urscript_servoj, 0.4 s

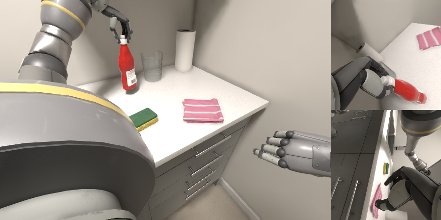R joints 123 32 -98 117 125 -29 -91, 520 109 109, 39 58 -71, -78 62 8, 25, tips 12 13 104, 13 65 105, 6 36 62, -8 34 55, -18 33 50. L joints -26 81 101 72 86 -102 -28, 413 682 241, 0 0 -100, -100 0 0, 22, tips 13 -22 104, 15 -57 106, 2 -56 106, -11 -49 102, -23 -51 92. Torso joints 165. Camera 240 75 361, 41 68 -61, 86 -52 0
servoj([2.1552, 0.5648, -1.7153, 2.0385, 2.1870, -0.5090, -1.5813]) # right
rq_move(175) # right
set_thumb([0.012, 0.013, 0.104]) # right
set_index([0.013, 0.065, 0.105]) # right
set_middle([0.006, 0.036, 0.062]) # right
set_ring([-0.008, 0.034, 0.055]) # right
set_little([-0.018, 0.033, 0.050]) # right
servoj([-0.4518, 1.4101, 1.7575, 1.2566, 1.4950, -1.7852, -0.4866]) # left
rq_move(185) # left
set_thumb([0.013, -0.022, 0.104]) # left
set_index([0.015, -0.057, 0.106]) # left
set_middle([0.002, -0.056, 0.106]) # left
set_ring([-0.011, -0.049, 0.102]) # left
set_little([-0.023, -0.051, 0.092]) # left
set_torso([0.165])

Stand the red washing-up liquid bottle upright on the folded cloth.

servoj([2.1528, 0.5670, -1.7148, 2.0392, 2.1877, -0.5095, -1.5838]) # right
set_middle([0.006, 0.036, 0.063]) # right
set_ring([-0.009, 0.033, 0.055]) # right
set_little([-0.018, 0.032, 0.050]) # right
servoj([-0.4502, 1.4088, 1.7494, 1.2884, 1.5022, -1.7817, -0.4559]) # left
rq_move(233) # left
set_thumb([0.016, -0.054, 0.089]) # left
set_index([0.016, -0.034, 0.097]) # left
set_middle([0.003, -0.043, 0.101]) # left
